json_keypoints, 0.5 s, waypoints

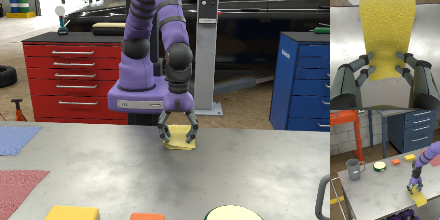R 442 193 867, 0 0 -100, 0 100 0, 48, tips 18 -32 147, 18 32 147, -18 32 146, -18 -32 147. Camera 1342 229 1305, -93 -8 -36, -8 100 0
{"arm": {"points": [442.3, 192.3, 986.9, 442.1, 159.0, 866.7, 442.2, 226.8, 867.0], "thumb": [18.5, -31.8, 146.8], "index": [18.4, 32.0, 146.8], "middle": [-18.4, 32.0, 146.5], "ring": [-18.4, -32.1, 146.6]}}

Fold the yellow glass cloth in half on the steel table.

{"arm": {"points": [482.1, 196.4, 986.9, 482.0, 161.6, 866.9, 482.1, 231.0, 866.8], "thumb": [18.4, -31.8, 147.1], "index": [18.4, 33.9, 147.6], "middle": [-18.4, 32.3, 146.6], "ring": [-18.4, -32.0, 146.7]}}
